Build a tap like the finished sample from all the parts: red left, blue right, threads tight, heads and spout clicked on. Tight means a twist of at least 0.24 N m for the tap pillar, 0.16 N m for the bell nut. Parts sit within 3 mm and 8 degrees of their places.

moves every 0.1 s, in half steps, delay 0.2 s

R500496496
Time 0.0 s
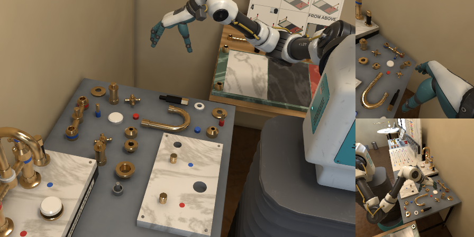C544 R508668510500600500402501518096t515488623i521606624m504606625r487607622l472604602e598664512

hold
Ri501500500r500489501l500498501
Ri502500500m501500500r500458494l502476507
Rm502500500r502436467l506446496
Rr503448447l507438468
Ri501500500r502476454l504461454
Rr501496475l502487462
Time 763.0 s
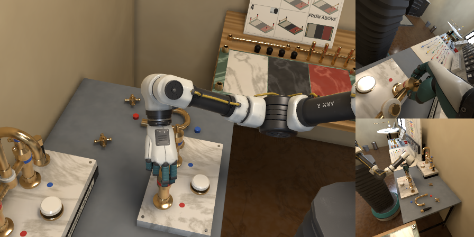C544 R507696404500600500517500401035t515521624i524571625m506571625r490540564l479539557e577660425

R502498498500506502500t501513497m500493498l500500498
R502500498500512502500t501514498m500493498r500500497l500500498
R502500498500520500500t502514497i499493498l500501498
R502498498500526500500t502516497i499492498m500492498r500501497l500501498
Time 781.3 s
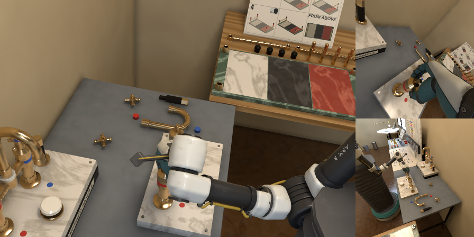C544 R506696403500600500479500598032t510523624i524569626m507570625r490543556l478542551e586679374

R500496498500506500500
R500496498500514500500
R498496496500518500500
Rt519536487
hold
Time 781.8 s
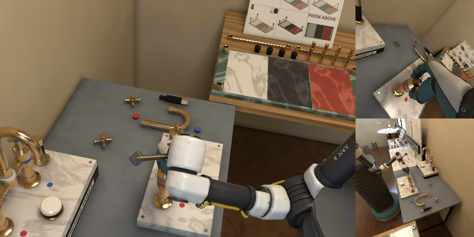C544 R507696403500600500483500599032t510523624i524570626m507570625r490543556l478542551e585679374

Rt521536486
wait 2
R500496496500512500500
R500496496500518500500
R500496496500516500500i496480493m498483493
hold
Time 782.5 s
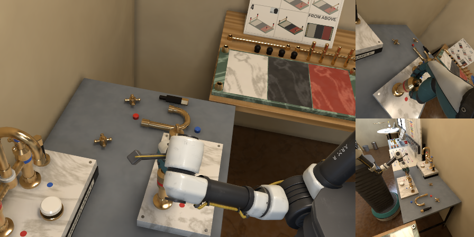C544 R507696403500600500487500599032t510523624i525570626m507570625r490543556l478542551e584678374

hold
Ri495477493m501487495
hold
hold
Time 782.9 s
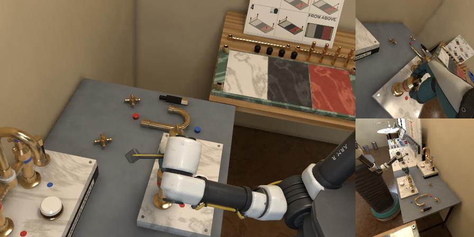C544 R507696403500600500492500600031t510524624i525571626m504568624r490543556l478542551e583678373

R496496496t511518496i498488497m500493498
Rt499500500i501499500m499501500
Rt497498500i502501500m499504501
Rt498496500i502503500m499506501
Rt501491499i501507499m500510500r500499502l500499501
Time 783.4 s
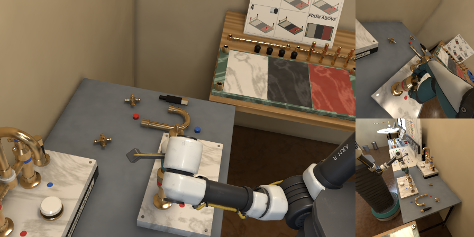C544 R508696403500600500493500600031t513523624i523572626m505566624r490543556l478542551e583678373

Rt504492500m501511500r500497503l500499503
Rt504496500i499502499m502510500r500498506
Rt503500501i499499500m502501501r500499504l501499506
R502496500500498500500t502502500i499498500m502496500r500500503
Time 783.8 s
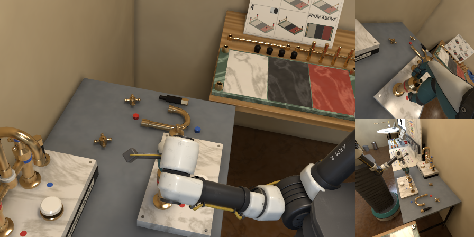C544 R506696403500600500494500600048t511515624i525579625m504578624r490542557l478541552e582678373

R502494500500492500500m501495500r500501504l500500503
R502494500500490500500l500500502
Rr500500502
Rr500500502
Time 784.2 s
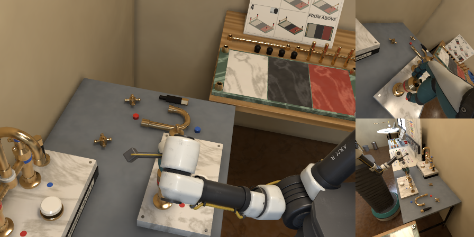C544 R506696403500600499492501600047t514516624i524578625m506578625r490540562l479540558e583678374

Rr500499501
Rl501499501
hold
R500492498500496500500
R502486496500492500500
R502474496500486500500
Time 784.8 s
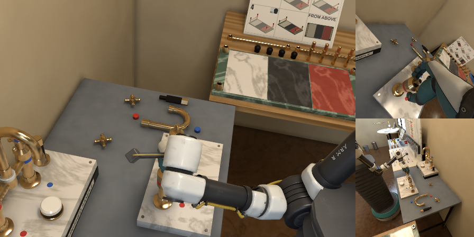C544 R507695403500600499489501599047t515516624i524578625m506577625r490540566l479539560e583678374

R500464496500480500500
R498456498500474500500
R498454498500470500500
R498454500500470500500
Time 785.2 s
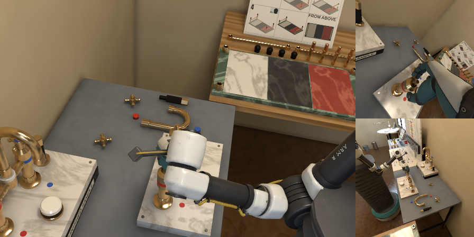C544 R506691403500600499480501598047t515516624i524578625m506577625r490540566l479539560e583678374

R498456502500470500500
R492466506500468500500
R486476508500468500500
R482486512500472502500
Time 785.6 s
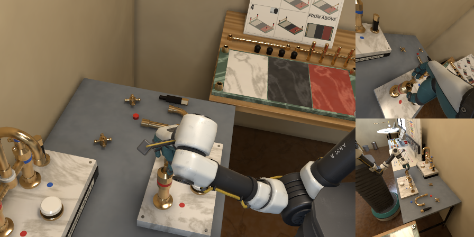C544 R506683403500600499461501592047t515516624i524578625m506577625r490540566l479539560e582678376

R480492512500476502500
R484498508500482500500
R488498504500490500500
R494496500500496500500
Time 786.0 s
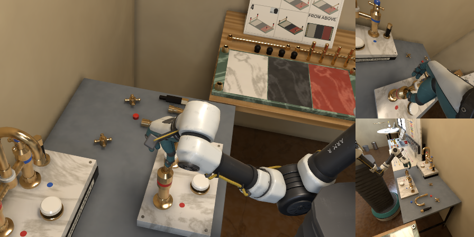C544 R502680406500600499443501582047t515516624i524578625m506577625r490540566l479539560e582678383

hold
hold
R502498498
hold
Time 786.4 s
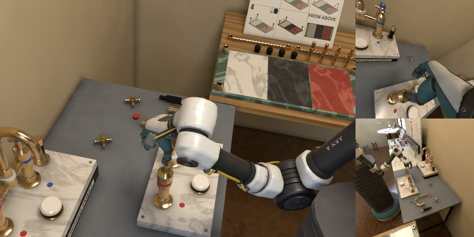C544 R501680407500600499439501579047t515516624i524578625m506577625r490540566l479539560e581677385

hold
hold
R502498498
hold
hold
R502496498
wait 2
B500498501
B500490504
R502498500 B499479508
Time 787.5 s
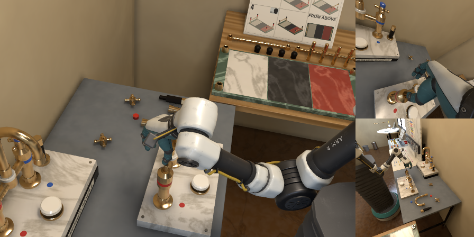C544 R501680407500600499439501579047t515516624i524578625m506577625r490540566l479539560e581677385

B498470512
B498462515
B499457517
B499456517
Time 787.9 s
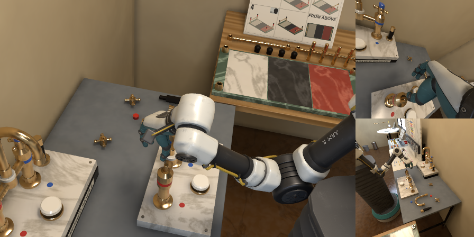C544 R499680409500600500438500578047t515516624i524578625m506577625r490540566l479539560e580677393

B499459516
B499465514
B499471512
B499480508
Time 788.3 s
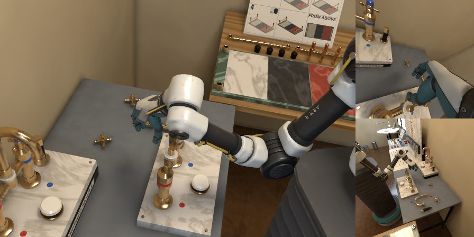C544 R493681425501600499434501575047t515516624i524578625m506577625r490540566l479539560e575677409

R502496496
hold
hold
hold
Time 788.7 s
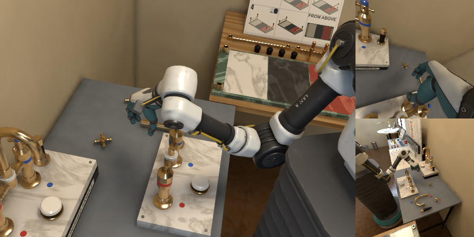C544 R490680431501600499432501573047t515516624i524578625m506577625r490540566l479539560e572677415

hold
hold
hold
hold
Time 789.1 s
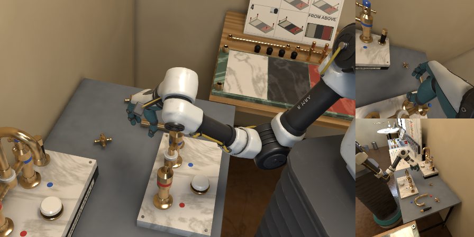C544 R490680429500600499432501573047t515516624i524578625m506577625r490540566l479539560e572677416

hold
R502496496
Rt500498501i499503501m500497499
Rt500490502i497512502m499484490
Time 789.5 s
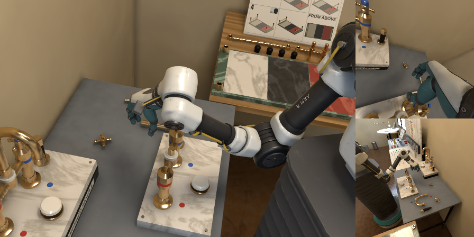C544 R490680430500600499432501573047t515516624i524578625m506577625r490540566l479539560e572677416

Rt500480501i495518501m499469471
Rt501476499i495523498m500473461
Rt501481497i494517496m501483462
Rm501495481
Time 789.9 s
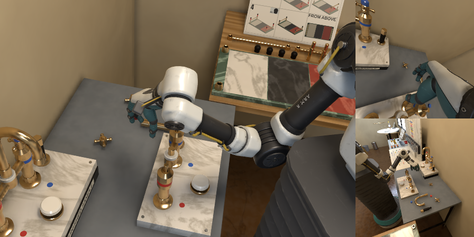C544 R490680430500600499432501573053t514506626i521589627m505560614r490540566l479539560e572677416

Rt500496499m500497492
Ri499503499m500500495
Rt500504501i500496500m500500496
R496500504500498500500t500512501i500488500
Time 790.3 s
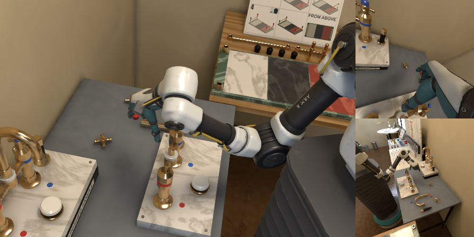C544 R490680430500600499432501573070t515488623i516602625m506544579r490540566l479539560e573677416

R488506510500496500500t500512501i500487501
R474516524500492500500t500513500i500487500
R460524536502488500500t500512500i500487500
R446532548502484500500t500513500i500488500
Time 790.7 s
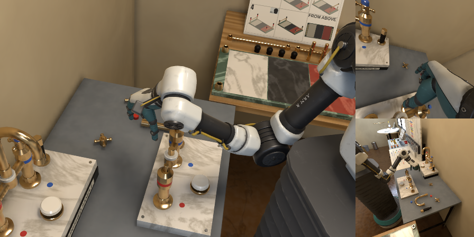C544 R490681431501600499431501573058t515495624i515594625m506543575r490540566l479539560e572677418

R438538554500482502500t500513500i500488500
R440544556500484502500t500511500i500495500
R442552554500484502500t500509500i500495500
R444558548500484502500t500504499i500493499m500500499l500500499
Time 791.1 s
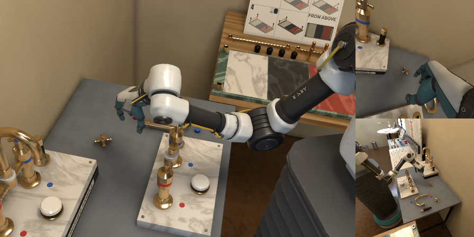C544 R479688440501600500424501565033t515512624i515578625m506543574r490540566l479539560e570674430

R444564544500486502500t499500500i500497500m500501500l500501500
R444568540500488502500t500505499i500493499
R446570540502488502500t501517497i502485496m500500497r500500498l500500498
R456566534502490502500t500502500i500498500m500499500r499500500l500499500
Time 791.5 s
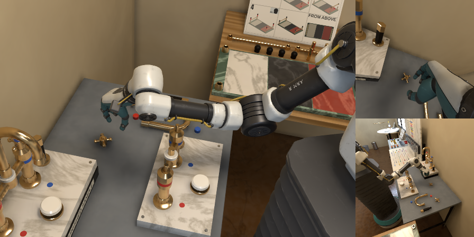C544 R468700450501600499418501557022t515520624i515571625m506543574r490540566l479539559e566670437

R466562526502492504500t500496501i499506501m500500501r500500501
R478548514l500500501
R490532506500498502500t500496501i499506501
R498514500
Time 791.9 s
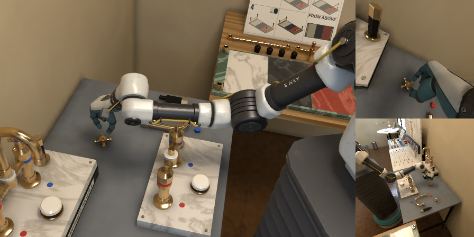C544 R458714458501600500414501551014t515526624i516566625m506543573r490540565l479539559e559667436

hold
hold
hold
hold
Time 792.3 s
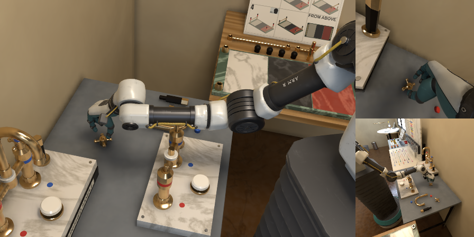C544 R457719459500600500414501550022t515521625i515572626m506544574r490540566l479539559e558666435

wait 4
R502494500
hold
hold
hold
R502498502t500501500i500499500
R502502504
R502510510500498500500
R502518512500496500500
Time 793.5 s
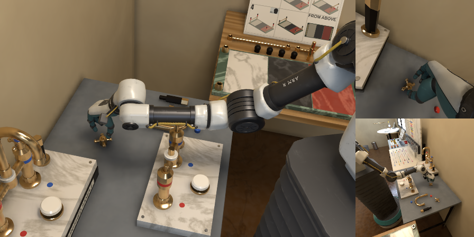C544 R457719459500600500414500550021t515522625i515572626m506544574r490540566l479539559e558666435

R502526510
R502530506
R502528500
R502524500
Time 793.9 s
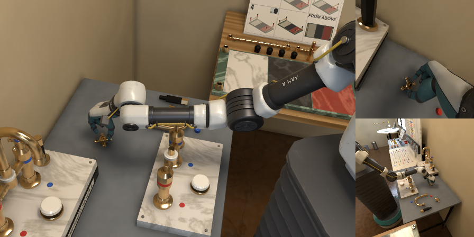C544 R457723462501600500413501549021t515522625i515572626m506544574r490540566l479539559e557666435

R504518498
R506520498
hold
hold
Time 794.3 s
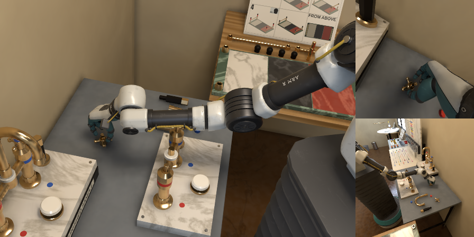C544 R456726462499600500413499549021t515522625i515572626m506544574r490540566l479539559e555665434

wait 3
R512518494
R514518494
R516522492
R498500498500500500500
hold
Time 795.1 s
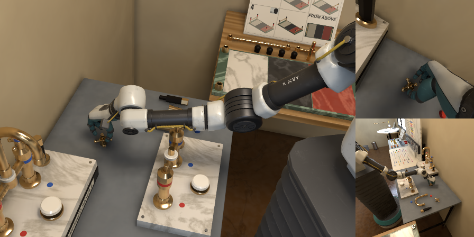C544 R455726462498600500413499549021t515522625i515572626m506544574r490540566l479539559e555665434

hold
R498502498500500498500
hold
R498496498500500500500
R500490496
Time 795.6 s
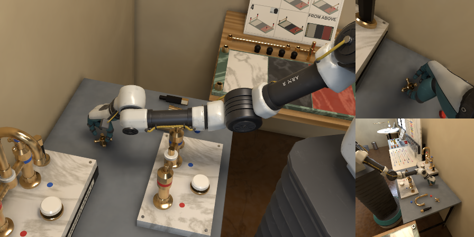C544 R455726462498600500413498549021t515522625i515572626m506544574r490540566l479539559e555665434

R500484496
R498480496
R500484496
hold
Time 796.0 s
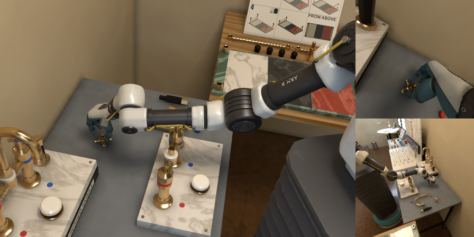C544 R455725462498600500413498549021t515522625i515572626m506544574r490540566l479539559e555665434

hold
hold
R504488500
R508476506500502498500
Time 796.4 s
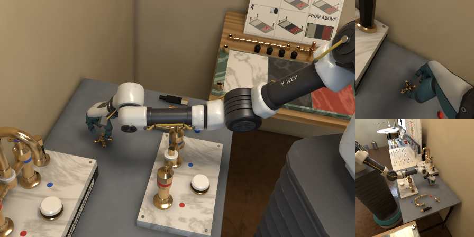C544 R454723462498600500413498549021t515522625i515572626m506544574r490540566l479539559e555665435

R516462522500504498500
R522458538500504498500
R530466562500506498500
R534478580500506498500
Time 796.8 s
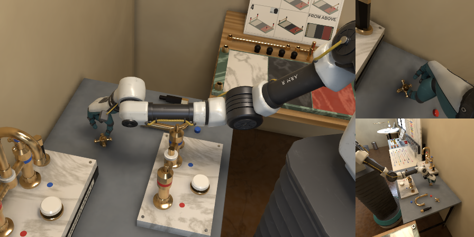C544 R456719465499600500414499550021t515522625i515572626m506544574r490540566l479539559e557665437

R540488594500508498500
R542490598500508500500
R542492598500508500500
R540496596500506500500
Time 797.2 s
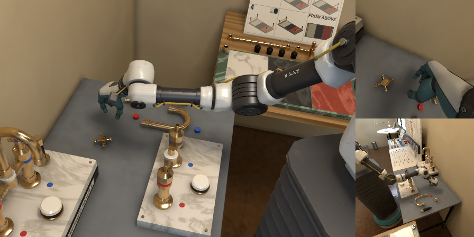C544 R463715481501600500416500554021t515522625i515572626m506544574r490540566l479539559e561663448

R536500594500506500500
R534502592500506500500
R532502582500506500500
R530502570500506500500
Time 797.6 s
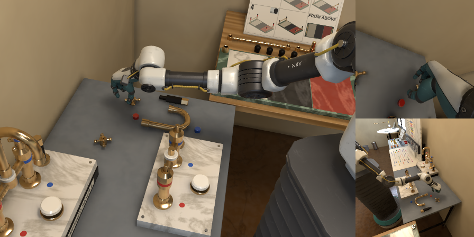C544 R470716500501600500419501558021t515522625i515572626m506544574r490540566l479539559e566658459

R522510546
R514514522
R506512502
hold
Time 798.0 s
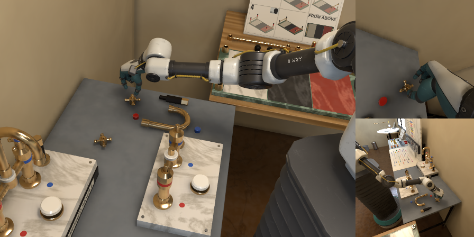C544 R475718513501600499420501561021t515522625i515572626m506544574r490540566l479539559e567654464

hold
hold
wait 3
R504498500
R504504500
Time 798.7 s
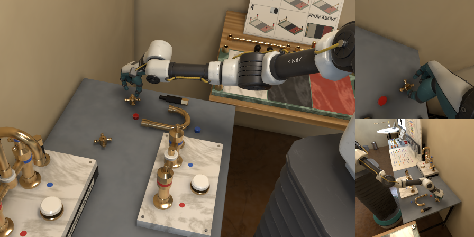C544 R475719513501600500420501561021t515522625i515572626m506544574r490540566l479539559e566654464

R506510502500498502500
R506516500500496502500
R508522500
R506524496
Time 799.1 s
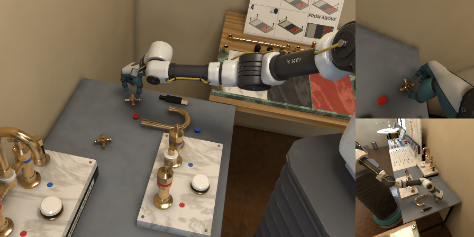C544 R475721514500600500420500560021t515522625i515572626m506544574r490540566l479539559e566655463

R504524496
R502520496
R504514498
R504506496
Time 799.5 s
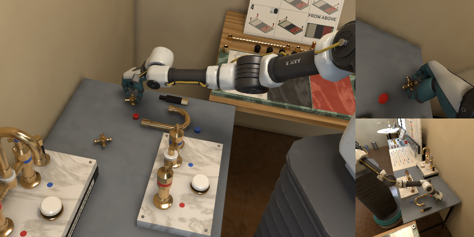C544 R476726514500600499419500559021t515522625i515572626m506544574r490540566l479539559e564655461

hold
hold
R502496498
hold
hold
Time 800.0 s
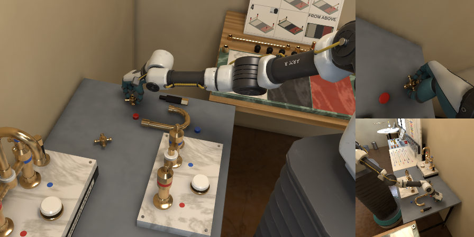C544 R476729514500600499419500559021t515522625i515572626m506544574r490540566l479539559e562655459

hold
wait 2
R504494496
hold
R504494496
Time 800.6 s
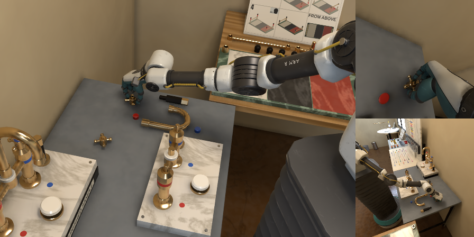C544 R476729514500600500419500559021t515522625i515572626m506544574r490540566l479539559e562655459

R504494496
hold
hold
Rt500506500i500495500
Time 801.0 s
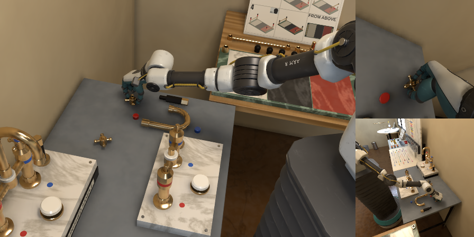C544 R476728514500600500419500559021t515522625i515572626m506544574r490540566l479539559e562656459

hold
Ri500494500
Rt500505500i500494500
Rt500505500i500494500
Ri500499500
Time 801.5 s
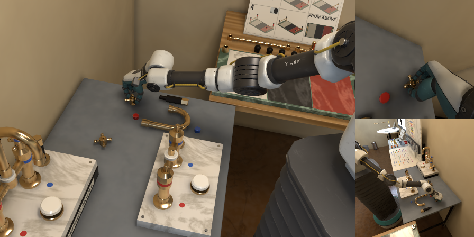C544 R476729514500600500419500559013t515527625i515567626m506544574r490540566l479539559e563656460

Rt500504498i500494498
Rt501511496i502487496m500500497r500500498l500500498
Rt501518494i503479493r500500497l501500497
Rt502520494m500500497
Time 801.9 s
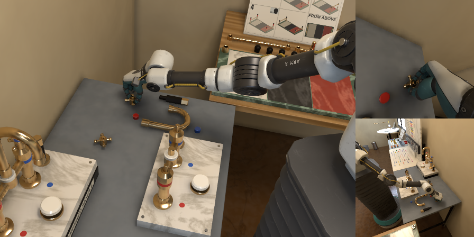C544 R476728514500600500419500559010t515530625i515565626m506544575r490540566l479539559e563656460

Ri503481493m500500497r500500497l501501497
Rt502520493m500500497r500500497
Rm500500497l500500498
Rm500500497r500500497l500500498
